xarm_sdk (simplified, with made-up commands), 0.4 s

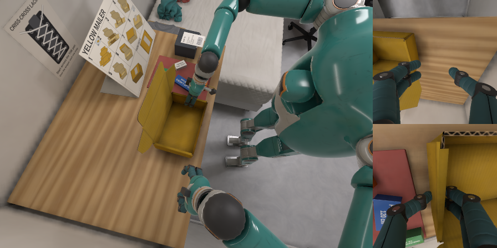R 495 -48 43, 21 15 -97, 19 96 19, 4, tips 0 -11 144, 12 9 145, -12 9 145. L 504 319 194, 27 -21 -94, 27 95 -13, 50, tips 0 34 145, 12 -33 147, -12 -33 147. Base. Camera 524 323 741, -3 -35 -94, -100 -5 5
right.set_servo_cartesian([495.2, -48.4, 42.7, 169.0, 10.2, 166.6])
right.set_gripper_position(25)
right.move_thumb(0.0, -11.5, 143.7)
right.move_index(11.5, 9.2, 145.0)
right.move_middle(-11.5, 9.3, 145.2)
left.set_servo_cartesian([503.9, 319.4, 193.8, -171.9, 18.2, 166.9])
left.set_gripper_position(339)
left.move_thumb(0.0, 34.3, 145.5)
left.move_index(11.5, -33.2, 146.7)
left.move_middle(-11.5, -33.1, 146.8)
base.move(0.0, 0.0, 0.0)

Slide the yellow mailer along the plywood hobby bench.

right.set_servo_cartesian([494.8, -47.7, 42.3, 168.9, 10.1, 166.6])
right.set_gripper_position(0)
right.move_thumb(0.0, 9.5, 132.6)
right.move_index(11.5, -7.7, 136.5)
right.move_middle(-11.5, -7.8, 136.7)
left.set_servo_cartesian([503.4, 319.0, 193.1, -171.9, 18.2, 166.9])
left.move_thumb(0.0, 34.4, 145.4)
left.move_index(11.5, -33.3, 146.6)
left.move_middle(-11.5, -33.4, 146.7)
base.move(-0.2, 0.0, 0.0)
